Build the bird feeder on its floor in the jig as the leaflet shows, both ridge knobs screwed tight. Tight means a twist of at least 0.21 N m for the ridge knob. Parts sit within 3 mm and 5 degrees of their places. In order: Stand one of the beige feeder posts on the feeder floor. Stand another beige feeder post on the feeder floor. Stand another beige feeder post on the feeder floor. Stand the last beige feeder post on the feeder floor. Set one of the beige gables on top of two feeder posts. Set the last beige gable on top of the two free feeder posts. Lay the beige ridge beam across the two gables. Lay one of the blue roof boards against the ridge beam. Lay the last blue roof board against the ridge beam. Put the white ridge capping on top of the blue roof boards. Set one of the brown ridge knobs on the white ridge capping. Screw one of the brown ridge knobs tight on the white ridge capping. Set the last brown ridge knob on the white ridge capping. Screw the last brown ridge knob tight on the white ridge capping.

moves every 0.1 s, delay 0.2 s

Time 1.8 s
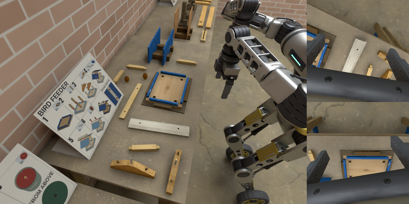C546 R593627457500600500495500400110e603604521 L566631398500600500495500400110e586584330

hold
B500500497
B500500488
B500500475
L500500501 B500500463
B500500453
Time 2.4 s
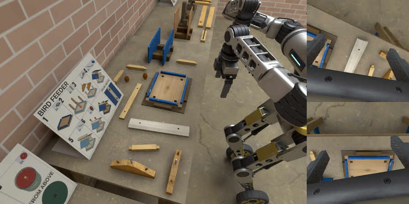C546 R594627459500600500493500400110e605604522 L566631401500600500493500400110e585584331

R501500501 L500500501 B500500444
B500500437
B500500431
B500500426
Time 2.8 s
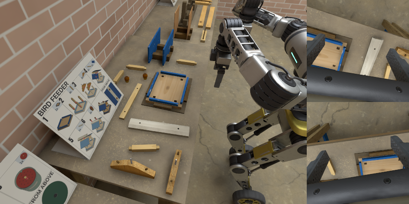C546 R602627469500600500478500403110e620604529 L565631417500600500478500403110e575584343

B500500424
B500500425
B500500428
L500500500 B500500432
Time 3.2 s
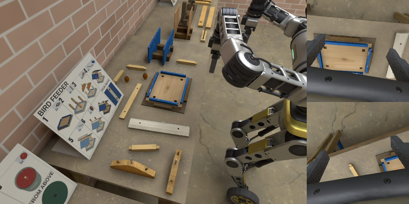C546 R615627481500600500459500409110e648604536 L568631437500600500459500409110e561584365

B500500437
B500500445
B500500455
B500500466
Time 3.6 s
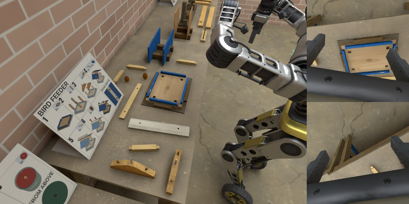C546 R632627491500600500439500421110e674604537 L576631459500600500439500421110e554584389

R499500500 B500500477
L499500499 B500500488
B504500493
R499500499 B512500486
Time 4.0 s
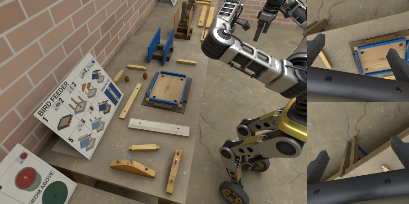C546 R640627494500600500431500427110e688604536 L581631467500600500432500427110e552584401

B523499471
R500501502 B533499457
B542498446
L500500501 B548497438
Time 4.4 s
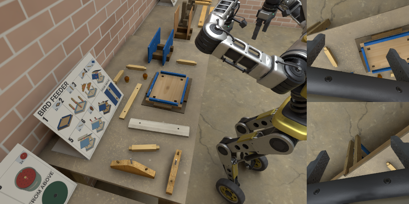C546 R640627498500600500428500430110e690604538 L580631474500600500428500430110e548584410

B553497432
L501500501 B556497428
B556496428
B554496430
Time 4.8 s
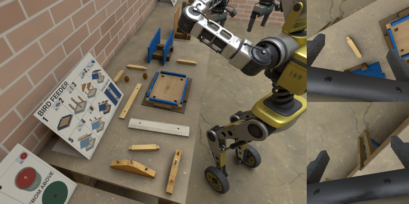C546 R643627520500600500415500447110e700604547 L580631509500600500415500447110e536584448

L501500500 B550497434
B545497442
B537498452
B528499463
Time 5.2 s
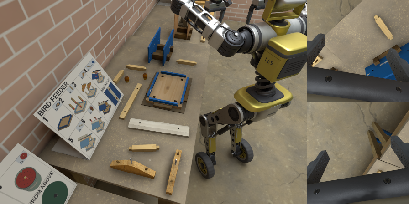C546 R651627540500600500406500466110e712604555 L587631543500600500406500466110e531584494

B518500476
L499499498 B508500490
R499499499
hold
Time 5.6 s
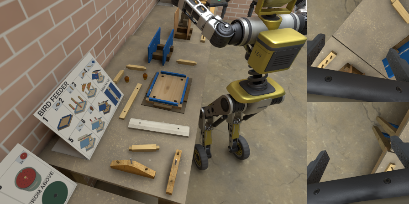C546 R656627549500600500403500476110e720604558 L592631559500600500403500476110e532584519

R500500500
hold
hold
hold
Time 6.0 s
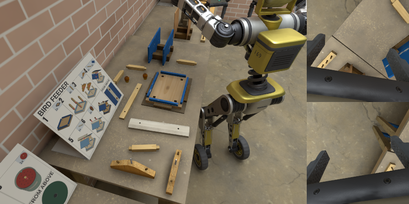C546 R656627549500600500403500476110e720604558 L592631558500600500403500476110e532584519

L491494497
L481489494500499500460
L470489491500495502460
L462493488500490503460
L454496485500485504500
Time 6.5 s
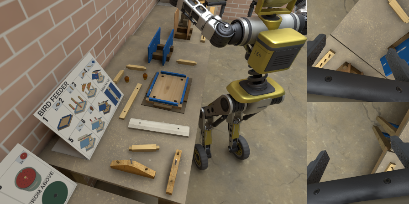C546 R656627549500600500403500476110e720604558 L588628557500600500403500475093e529583516

L449498484500482506500e476500468
L448499484500480507500
L448500484500478507500
L448502483500477507500
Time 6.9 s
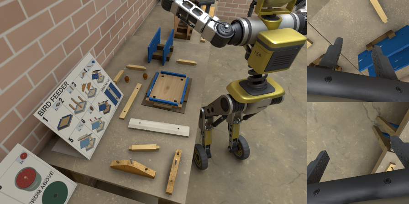C546 R656627549500600500403500476110e720604558 L569626551494600500411494455053e519584504

L448502483500477507500e486501468
L448503483500476508500e488500468
L449503484500475508500e490502471
L448505484500475508500e492504474
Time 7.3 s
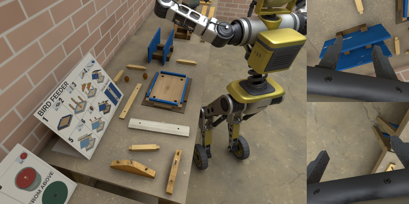C546 R656627549500600500403500476110e720604558 L545627543484599496432487428053e511586490

L448506483500474508500e493507476
L448507482500474508500
L449508483500474508500
L450509483500474509500
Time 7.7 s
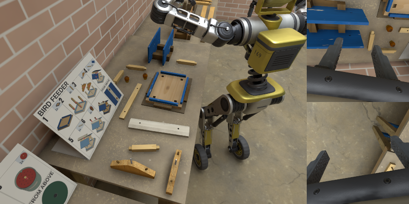C546 R656627549500600500403500476110e720604558 L523629536476596488467481408053e507588477

L450510483500474509500
L451513483500473508500
L452515483500473508500
L452517483500474509500
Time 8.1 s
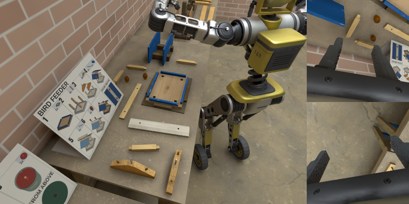C546 R656627549500600500403500476110e720604558 L500633528471593478508479402053e504594470

L453518483500475509500
L454521483500476508500
L456524484501476508500
L458527484501477508500
